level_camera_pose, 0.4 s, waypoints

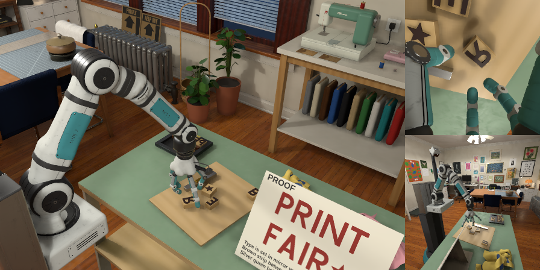R -52 970 1091, -1 100 0, -99 -1 -11, 55, tips 0 -54 146, 112 -36 129, 16 21 147, -16 21 146, -110 -36 130. Base. Camera 1044, 1 56 83, 100 -1 0
R487742523499600500401499489055t500500500i500500500m500500500r500500500l500500500 B500500500

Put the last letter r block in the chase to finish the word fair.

R487744516500600499404500471055t500499500m500501501l498500499
